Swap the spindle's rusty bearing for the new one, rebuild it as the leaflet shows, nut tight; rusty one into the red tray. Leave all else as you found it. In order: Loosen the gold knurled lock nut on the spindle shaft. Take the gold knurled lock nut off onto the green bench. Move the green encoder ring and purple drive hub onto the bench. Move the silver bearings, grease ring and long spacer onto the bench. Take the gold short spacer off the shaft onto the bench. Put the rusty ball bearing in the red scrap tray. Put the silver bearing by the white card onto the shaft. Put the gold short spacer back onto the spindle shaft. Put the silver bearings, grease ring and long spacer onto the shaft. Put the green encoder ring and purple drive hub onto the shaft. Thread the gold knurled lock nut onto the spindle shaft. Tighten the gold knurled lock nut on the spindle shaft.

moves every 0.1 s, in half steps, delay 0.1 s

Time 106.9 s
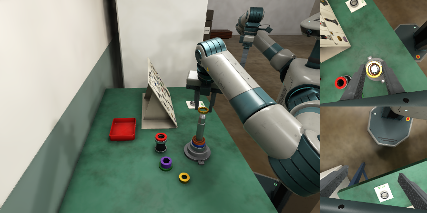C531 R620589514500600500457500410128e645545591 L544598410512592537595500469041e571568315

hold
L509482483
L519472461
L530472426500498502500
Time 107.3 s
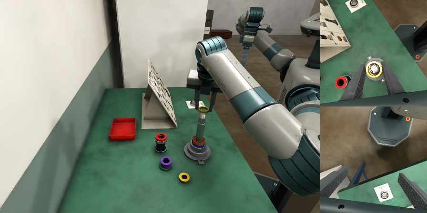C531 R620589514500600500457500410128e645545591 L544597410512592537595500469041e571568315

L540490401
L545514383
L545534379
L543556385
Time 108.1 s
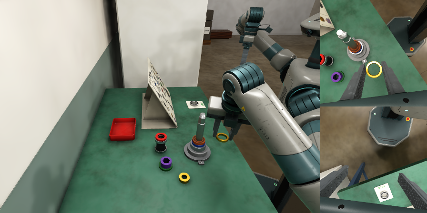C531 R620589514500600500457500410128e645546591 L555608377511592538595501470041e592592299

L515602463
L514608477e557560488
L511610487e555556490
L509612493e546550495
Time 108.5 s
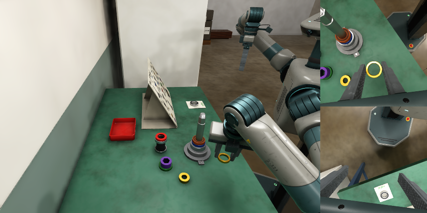C531 R620589514500600500457500410128e645546591 L558625371512592537595500470041e603604295

L504610496e544542495
L502600498e534532499
L500588500
L502568500
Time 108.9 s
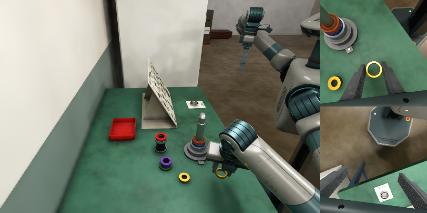C531 R620589514500600500457500410128e645546591 L558641370512592537595500470041e610611294

L502548500
L504534500
L504528500
L504518500
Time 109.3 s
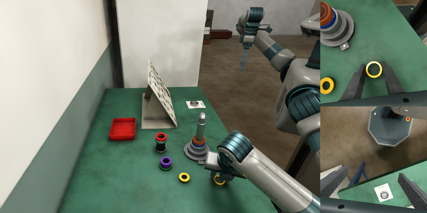C531 R620589514500600500457500410128e645546591 L558652370511592537595501470041e614614294

hold
L502502500
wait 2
L502500500500500500537
hold
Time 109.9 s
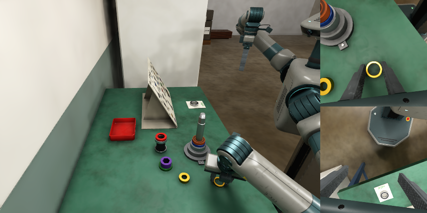C531 R620589514500600500457500410128e645546591 L558653370511592537595501470041e615614294

L502498502
hold
L502488502e492502503
L502478502e490500503
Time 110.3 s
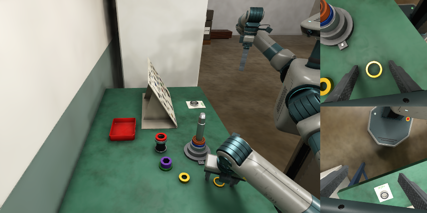C531 R620589514500600500457500410128e645546591 L558654370511592537595500470078e615614294

L502454502e484496503
L504424500e476484502
L504396500e464474503
L504378502e454460505
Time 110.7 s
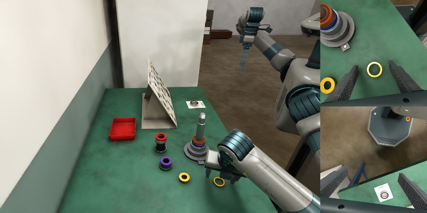C531 R620589514500600500457500410128e645546591 L558648370511592537595501470078e613613294

L501370508e439450509
L499366516
L494368528
L487372541
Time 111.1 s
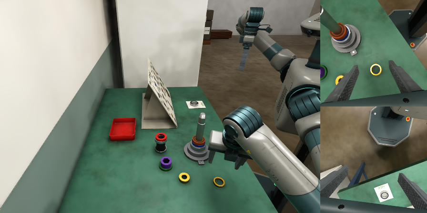C531 R620589514500600500457500410128e645546591 L558628371511592537595501470078e605607295

L482380555
L475390570
L471408586
L466426600
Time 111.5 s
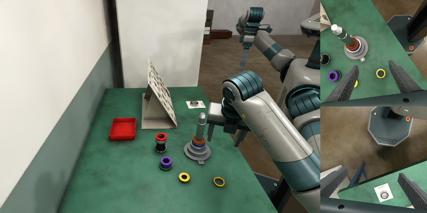C531 R620589514500600500457500410128e645546591 L555608378511592537595501470078e593593299

L466444610
L463460616e425408559
L465482614e436420555
L468506602
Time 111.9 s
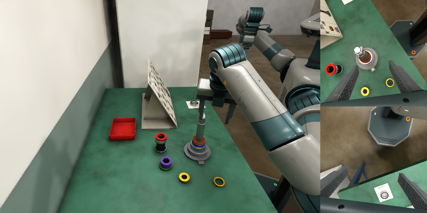C531 R620589514500600500457500410128e645546591 L549598395512592537595500470078e579577307

L478542577
L489582545
L496612520
L502630506
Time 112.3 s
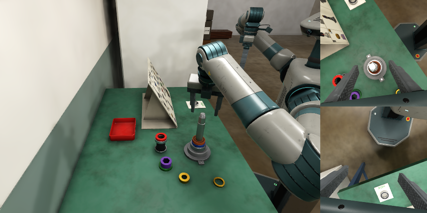C531 R620589514500600500457500410128e645545591 L544602409512592536595500470078e572570313

L504630502
L502622502
L502600500
L502574500
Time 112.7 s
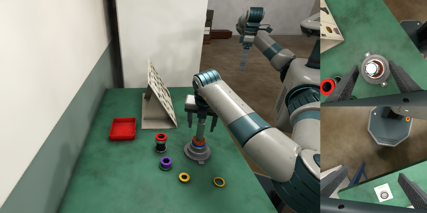C531 R620589514500600500457500410128e645545591 L544623410512592537595500470078e574578311

L504550498
L504538500
L504528500
hold
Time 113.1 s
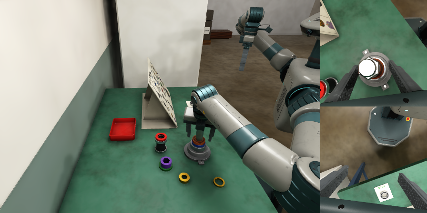C531 R620589514500600500457500410128e645545591 L544634410512592537595500470078e575582309

hold
hold
hold
L502498500500500500460
L502498500500500500460
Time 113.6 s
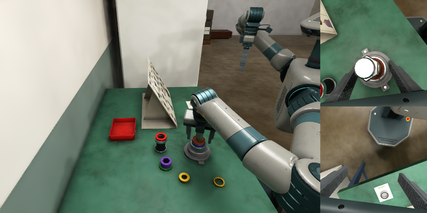C531 R620589514500600500457500410128e645545591 L544637410511592537595501470078e575582309

L502498500500500500460
L504498500498500500490
L504480500498500500490
L504450500500500500490
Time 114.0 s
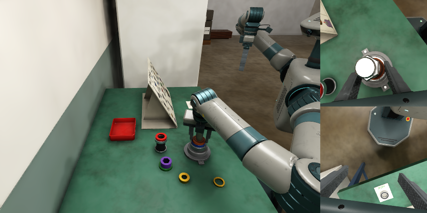C531 R620589514500600500457500410128e645545591 L544637410512592537595500470054e575582309

L504412500e493472510
L504382500e489460515
L504366502e485452519
L504358502e482448523
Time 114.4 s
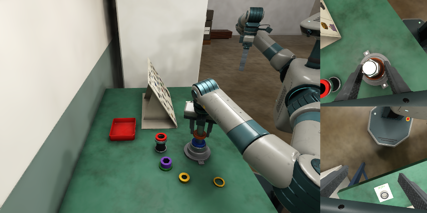C531 R620589514500600500457500410128e645545591 L544626410512592537595500470054e574579310

L504366502e482446525
L504380500
L504410498
L502446498
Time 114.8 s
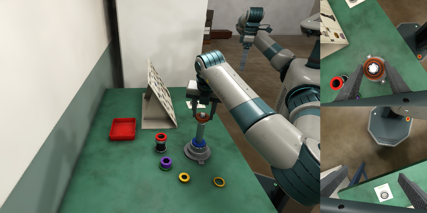C531 R620589514500600500457500410128e645545591 L544604410511592537595500470054e572571313

hold
hold
hold
hold
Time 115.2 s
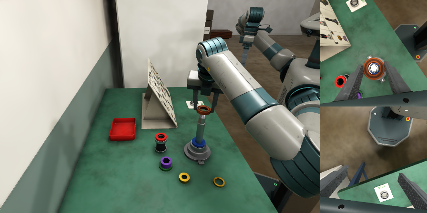C531 R620589514500600500457500410128e645545591 L544598410512592537595500470054e572568314

L494472506500498502500
L475450510500494502500
L436446521498490500500
L399462530498484500500e458452553
L371482536500482500500e451456562
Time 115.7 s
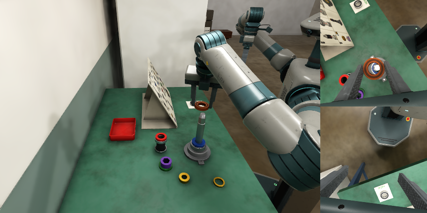C531 R620589514500600500457500410128e645545591 L542593410511592538596501471054e570565317

L359494537500482502500e451462564
L359498535500484502500e449468570
L359500533500484504500e446470576
L361500534500484504500e446474580
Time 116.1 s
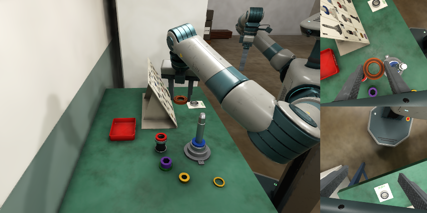C531 R619589514500600500457500410128e645545591 L519590417508592538598499481054e561558328

L361500534500482504500e445478586
L361502534500482502500e445480594
L361506536500482502500e444482604
L361510538500480504500
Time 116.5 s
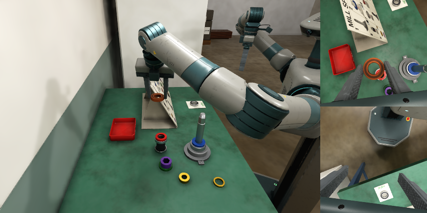C531 R620589514500600500457500410128e645545591 L496591422505592539599499490054e553554341

L362514542500478504500
L366518546500476504500
L372526550500474504500
L381542555500476504500
